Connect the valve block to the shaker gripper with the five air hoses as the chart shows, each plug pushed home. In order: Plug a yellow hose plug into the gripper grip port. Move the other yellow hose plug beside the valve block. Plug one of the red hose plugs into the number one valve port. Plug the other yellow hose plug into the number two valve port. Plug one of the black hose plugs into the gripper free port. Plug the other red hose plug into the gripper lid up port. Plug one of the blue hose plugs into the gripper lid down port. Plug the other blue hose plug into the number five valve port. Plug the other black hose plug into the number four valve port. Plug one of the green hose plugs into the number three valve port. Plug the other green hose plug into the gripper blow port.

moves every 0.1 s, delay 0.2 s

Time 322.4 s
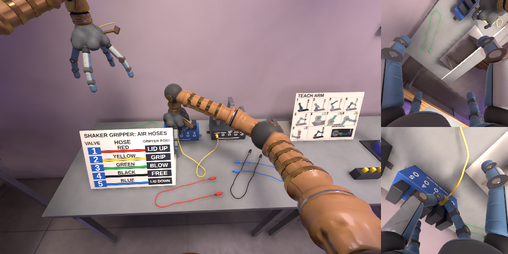C544 R482665414500599512400500502006t500487678i616500677m500513678r384500677e571604349 L411575410500600500600500503196t500610679i610500679m500390679r390500679e369532319

R495506498
hold
hold
hold
hold
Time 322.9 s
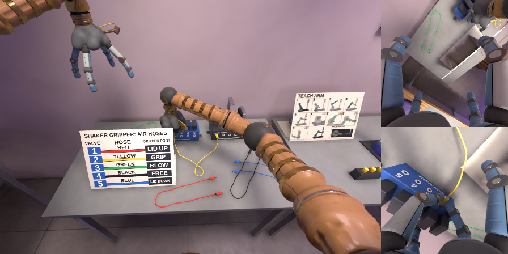C544 R478669414501599510400500504006t500487678i616500677m500513678r384500677e565606349 L412575410500600500600500503196t500610679i610500679m500390679r390500679e369532319

hold
Rt500511494i499500500m500484491r501500500
R501499499t500508496m500488493
Rt500506497m500491495
R502500499t500505497m500492495
R502501499t500505497m500493496r499500500
R501502499t500504498i502500500m500494497r498500499
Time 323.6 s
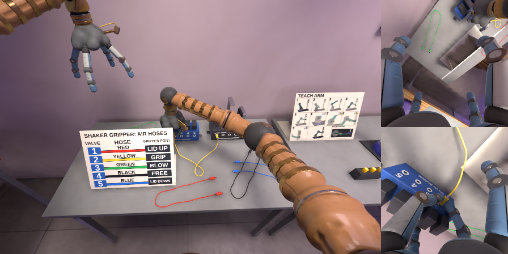C544 R478669414500599510400500504007t500486678i615500677m500513678r385500677e565606349 L412575410500600500600500503196t500610679i610500679m500390679r390500679e369532319

R501503499i504500499r496500499
R502504499i505500498m500495497r495500498
R502504500t500504498i505500497r494500497
R501504499i505500497r495500497
R501504499i505500497r495500497
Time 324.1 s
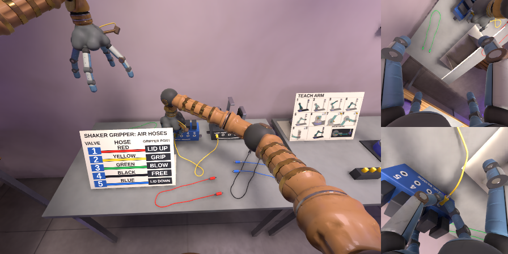C544 R478672414500599510400500504008t500486679i620500675m500514678r380500675e565607349 L412575410500600500600500503196t500610679i610500679m500390679r390500679e369532319

R501504499t500503498i504500498m500495498r496500498
R501504499i504500498
R501504499r498500499
R502504499i502500499r499500499
R501503499r499500499
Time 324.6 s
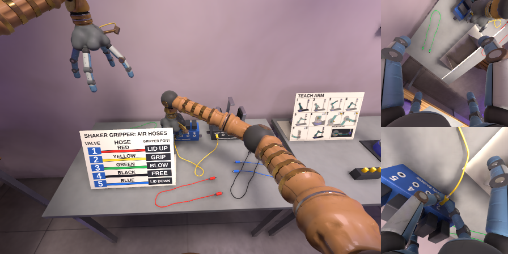C544 R478674414500599510400500504008t500486678i626500672m500514679r373500671e565608348 L412575410500600500600500503196t500610679i610500679m500390679r390500679e369532319

R501503499t500503499i502500499m499496498r499500500
R501503499i502500498r499500500
R501503498i502500498r499500500
R501498499i502500498
R501498499
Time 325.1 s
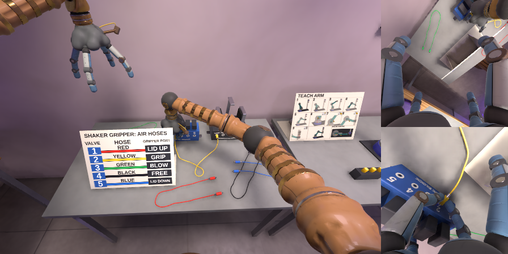C544 R478676415500599511400500504008t500486679i629500670m500514679r367500668e565609348 L411575410500600500600500503196t500610679i610500679m500390679r390500679e369532319

hold
Ri501500500m500498499r501500500
R501499498
Rr501500501
Rr501500501
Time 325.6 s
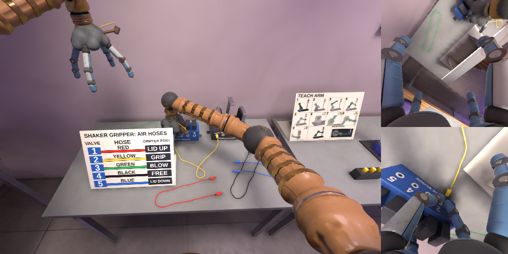C544 R478676414500599510400500504002t500489677i631500668m500510677r368500668e565609348 L412575410500600500600500503196t500610679i610500679m500390679r390500679e369532319

Rt500501500m500499500r502500501
Ri499500501r503500502
Ri498500501r503500502
Rm500499499
Rt500501499r503500502
Rt500501500
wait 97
R501493498
R502486498
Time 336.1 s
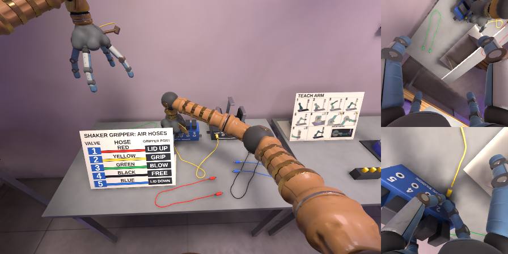C544 R478676414500599510400500504000t500490677i629500670m500509676r368500669e565609348 L412575410500600500600500503196t500610679i610500679m500390679r390500679e369532319

R504481499
R508478500501500501500
R513477499503500503500t500500502i517500488m500503503r484500488
R519479497504501504500t500502502m500500503
R523483494504501504500t500503501
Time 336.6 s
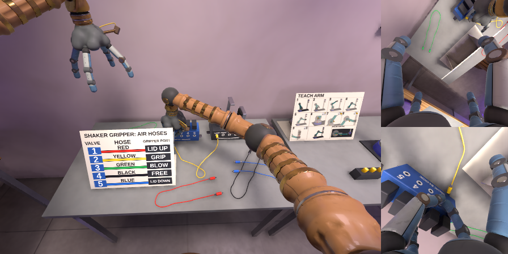C544 R480668414500599511400499504000t500490677i629500670m500509676r370500670e567607349 L412575410500600500600500503196t500610679i610500679m500390679r390500679e369532319

R524487493504501505500t500504500m500495500e532505493
R522492490505501506500t500503498i501500499m500496498r499500499
R520496487507501507500t500506497i497500503m500493496r504500503
R519498485508501509500i495500505m500493496r506500505
R519498484508501509500i493500506r508500506
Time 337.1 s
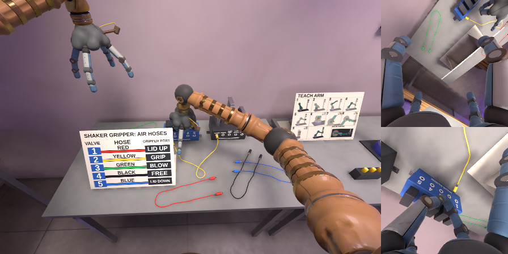C544 R490660412491597520401490505000t500493680i646500658m500509680r355500658e585610344 L411575410500600500600500503196t500610679i610500679m500390679r390500679e369532319

R516499485508501508500r508500506
R512500488508501509500i497500502r508500506
R508501489508501509500i499500500r507500505
R506502489508501508500
R505503489508501508500i503500498r503500502
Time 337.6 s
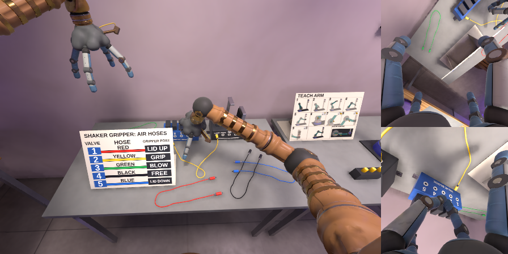C544 R498659405476590536404472504000t500494679i636500666m500509679r365500666e604624331 L411575410500600500600500503196t500610679i610500679m500390679r390500679e368533319

R504505488509501509500
R502507487509501509500
R500508488508501508500e508525468
R499507491507501507500r501500500
R499505494505501505500
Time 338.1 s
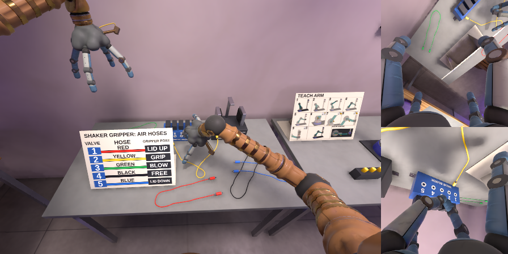C544 R500661399463578551410457500000t500494679i636500666m500509679r370500670e612639313 L411575411500600500600500503196t500610679i610500679m500390679r390500679e368533319

hold
R501500499501500501500
R501500499
hold
Rt500504498
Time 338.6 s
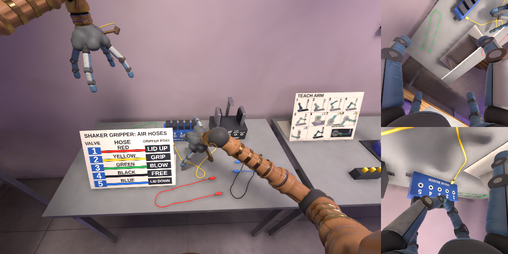C544 R499664397458570557413450498000t500494679i637500666m500509679r372500670e613646304 L411575411500600500600500503196t500610679i610500679m500390679r390500679e369533319

Rt500489504i496500503m500508503r502500502
Rt500459511i488500508m500539510r509500505
Rt500421507i479500511m500572508r515500507
Rt500416496m500582499r516500507
Rt500443490i489500504
Rt500473491i493500502
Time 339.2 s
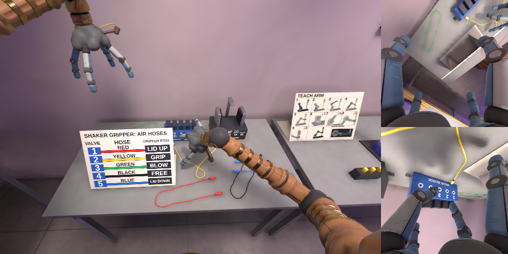C544 R499664397458570557413450498075t500450690i624500674m499545689r380500675e613646304 L411575411500600500600500503196t500610679i610500679m500390679r390500679e369533319

Rt500489496m500518494
Rt500496498i497500501m500511495
Rt500498499
Rt500506500i497500500m500500498r503500500
R499501499t500513500i492500500m500493499r509500500
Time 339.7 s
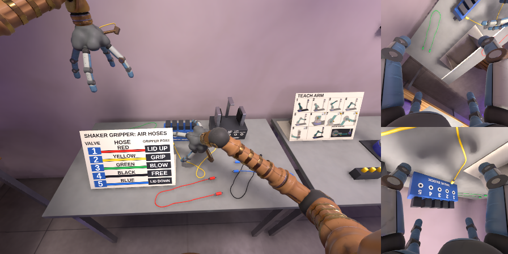C544 R499664397458570557413450498195t500390679i611500678m500607680r390500679e613646304 L411575411500600500600500503196t500610679i610500679m500390679r390500679e368533319

R497502500t500512500i488500500m500488500r512500500
R494504500t500508500i488500500m500488500r511500500
R493505501t500505500i488500500m500488500r511500500
R492506501t500504500i488500500m500488500r511500500
R491506500500500500500t500505500i488500500m500488500r511500500
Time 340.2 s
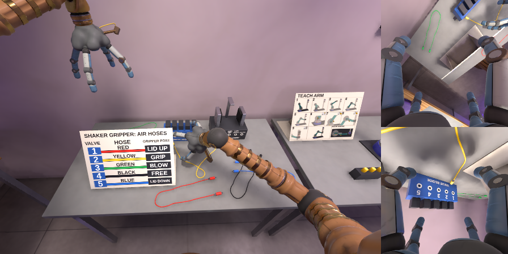C544 R497665397458570557413450498174t500404679i597500679m500597679r402500679e612646304 L411575411500600500600500503196t500610679i610500679m500390679r390500679e368533319

R491506500t500506500i488500500m500488500r511500500
R492506501t500507500i488500500m500488500r511500500
R492506501t500508500i488500500m500488500r511500500
R493506501t500509500i488500500m500488500r511500500
R494506502500500500500t500509500i488500500m500488500r512500500
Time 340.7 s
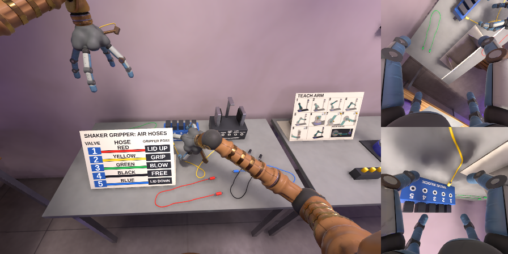C544 R493669399458571557413450498146t500413679i579500679m500578679r419500679e608648306 L411575411500600500600500503196t500610679i610500679m500390679r390500679e369533319

R494506502t500509500i488500500m500488500r512500500
R494507502t500509500i488500500m500488500r512500500
R494507503t500510500i488500500m500488500r512500500
R494506503t500511500i488500500m500488500r512500500
R493505502t500512500i488500500m500488500r513500500
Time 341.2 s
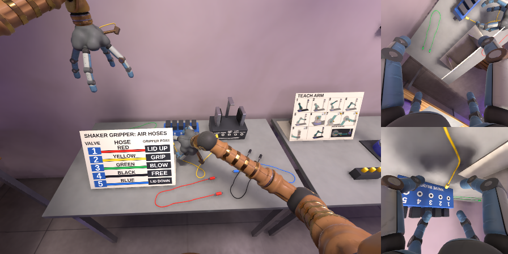C544 R488673400458571557413450498114t500427679i561500679m500560679r437500679e604649307 L411575411500600500600500503196t500610679i610500679m500390679r390500679e369533319

R494506502t500513500i488500500m500488500r513500500
R495506502t500513500i488500500m500488500r513500500
R495506502t500513500i487500500m500488500r513500500
R494507502t500513500i487500500m500487500r513500500
R494507502t500513500i487500500m500487500r513500500
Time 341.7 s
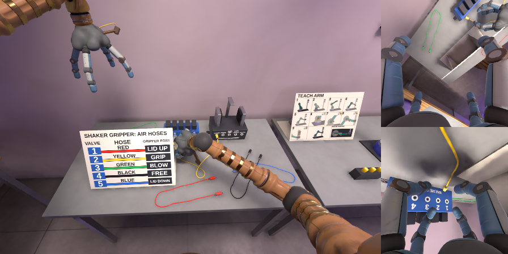C544 R484677402458571557413450498076t500447679i543500679m500542679r456500679e601649308 L411575411500600500600500503196t500610679i610500679m500390679r390500679e369533319

R495507502t500514499i487500499m500487499r514500499
R495509501t500514499i487500499m500487499r514500499
R495509501t500513500i487500500m500487500r514500500
R496507501t500512500i489500500m500489500r512500500e496498505
R498505501t500512500i494500499m500494499r506500499
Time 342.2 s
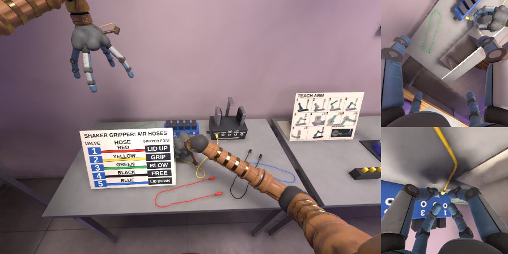C544 R481682404458571557413450498035t500469679i523500679m500523679r476500679e598650309 L411575411500600500600500503196t500610679i610500679m500390679r390500679e369533319

R499502500t500506499i497500498r504500498
Rt500504497i490500495m500491495r510500495
Rt500504500i499500500m500499500r501500500
Rt500503499i498500498m500497498r503500498
Rt500507497i491501494m500489494r510501494
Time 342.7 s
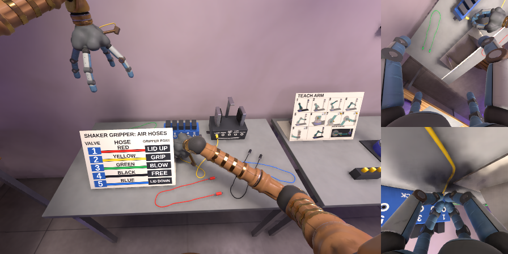C544 R479684404458571557413450498010t500483678i512500678m500512678r488500678e597650310 L411575411500600500600500503196t500610679i610500679m500390679r390500679e369533319

Rt500502501i501500502m500500501r500500501
R501501499t500501500i498500500m500497499r503500499
R501503500t500507496i490500494m500489493r511501493
R502504500t500502500i501500500m500499500r499500500
R502503499m500501501
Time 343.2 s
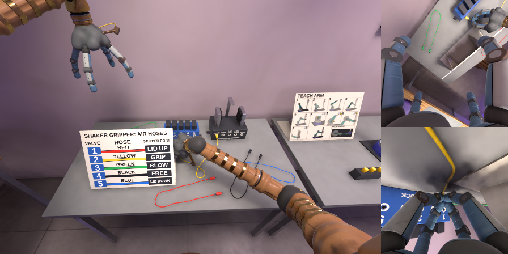C544 R479685404458571557413450498007t500486679i512500678m500513679r488500679e597650310 L411575411500600500600500503196t500610679i610500679m500390679r390500679e369533319

R501503499
R500503499
R500503499
R500502499
R501501499
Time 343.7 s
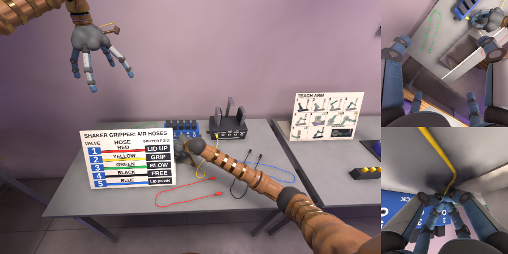C544 R479687405458571557413450498007t500487680i513500678m500513679r487500679e596651309 L411575411500600500600500503196t500610679i610500679m500390679r390500679e369533319

R501501499
R501501499
R501502499
hold
R500499499
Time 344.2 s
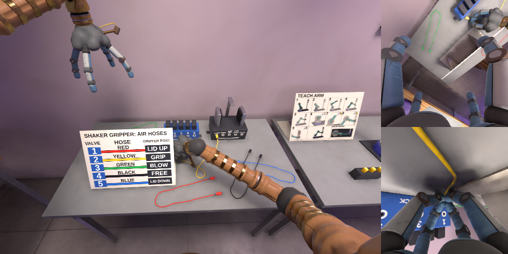C544 R479688405458571557413450498006t500487679i513500678m500513679r487500679e596651308 L411575411500600500600500503196t500610679i610500679m500390679r390500679e369533319

hold
R501499499
hold
hold
hold
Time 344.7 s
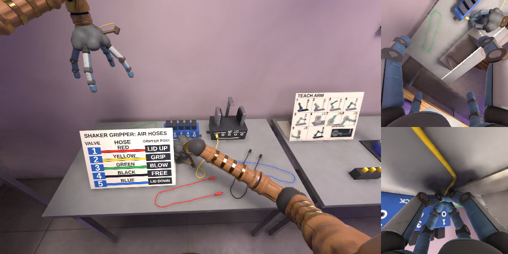C544 R479688405458571557413450498006t500488679i513500678m500513679r487500679e596651308 L411575411500600500600500503196t500610679i610500679m500390679r390500679e369533319

Rt500500499
hold
R503500498
R506500496t500501500
R510500494
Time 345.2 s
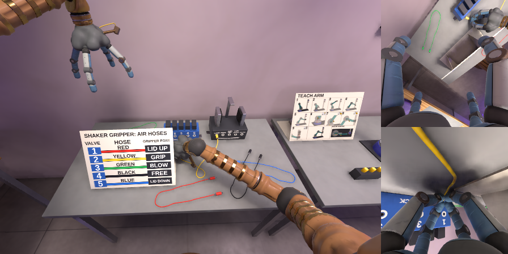C544 R479688405458571557413450498007t500487679i513500678m500513679r487500679e596651308 L411575411500600500600500503196t500610679i610500679m500390679r390500679e369533319

R512500493
R514500492
R514500492
R514500492
R514500492
